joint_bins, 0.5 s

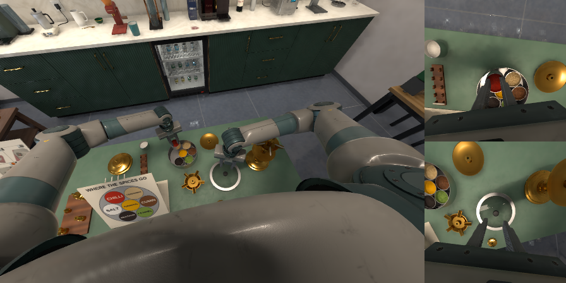R joints 55 38 -96 131 -129 88 -60, 358 -142 169, 0 0 -100, -41 -91 0, 44. L joints 62 25 -95 83 65 -71 79, 592 122 95, 0 0 -100, 27 -96 0, 27. Torso joints 896. Base. Head -12 60. Camera 122 -14 864, 49 -10 -87, -21 -98 0

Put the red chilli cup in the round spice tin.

128 128 128 128 128 128 128 88 127 127 128 126 127 129 128 66 128 128 128 128 128 128
